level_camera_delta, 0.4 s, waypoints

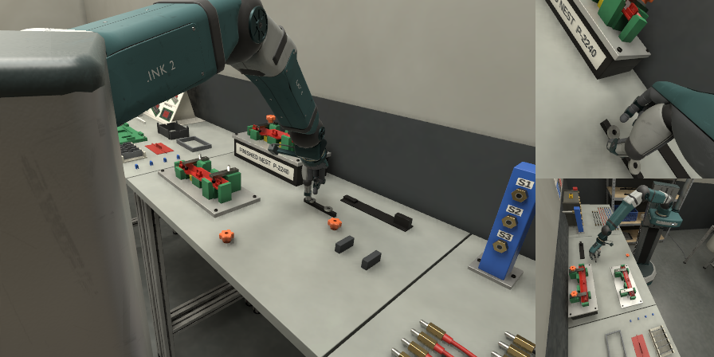R 134 422 832, 0 100 0, 49 0 87, 20, tips 15 23 124, 16 71 126, 7 44 74. Base. Camera 445, 1 42 91, 100 -3 0

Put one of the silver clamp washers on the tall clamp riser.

R500516498500500500501t500500500i500500500m500500499 B500500500
